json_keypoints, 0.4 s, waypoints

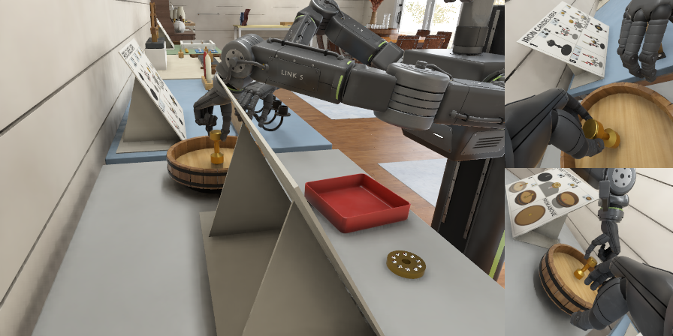R 549 -89 107, 27 21 -94, 74 58 34, 44, tips 13 11 105, 18 67 106, 4 67 105, -11 68 102, -23 70 92. L 656 -6 110, 0 0 -100, -57 82 0, 16, tips 12 -19 105, 12 -59 106, 5 -36 62, -8 -33 55, -18 -33 50. Base. Camera 758 753 366, -22 -89 -41, -97 23 1
{"right": {"points": [516.8, -114.3, 220.3, 525.2, -108.0, 96.6, 572.4, -71.0, 118.1], "thumb": [12.5, 10.9, 104.9], "index": [18.0, 67.3, 105.7], "middle": [3.7, 67.1, 105.4], "ring": [-10.5, 67.6, 102.3], "little": [-23.0, 70.0, 91.8]}, "left": {"points": [656.0, -5.9, 229.8, 645.8, 8.7, 109.8, 666.5, -21.0, 109.8], "thumb": [12.3, -18.7, 104.6], "index": [12.5, -58.7, 105.7], "middle": [4.8, -36.3, 61.7], "ring": [-8.1, -33.4, 55.3], "little": [-18.1, -32.6, 50.0]}, "base": [0.0, 0.0, 0.000]}

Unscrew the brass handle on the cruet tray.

{"right": {"points": [516.8, -114.4, 220.2, 525.1, -108.1, 96.5, 572.5, -71.0, 118.1], "thumb": [11.9, 11.0, 104.5], "index": [18.0, 67.7, 105.2], "middle": [3.7, 67.7, 105.1], "ring": [-10.5, 67.1, 102.3], "little": [-23.0, 69.9, 91.8]}, "left": {"points": [657.4, -5.0, 230.1, 650.4, 2.1, 110.1, 664.4, -12.3, 110.1], "thumb": [14.3, -37.2, 99.5], "index": [15.5, -40.6, 99.9], "middle": [4.8, -36.3, 58.7], "ring": [-8.1, -33.4, 52.3], "little": [-17.1, -32.6, 48.0]}, "base": [-0.1, -0.1, 0.000]}
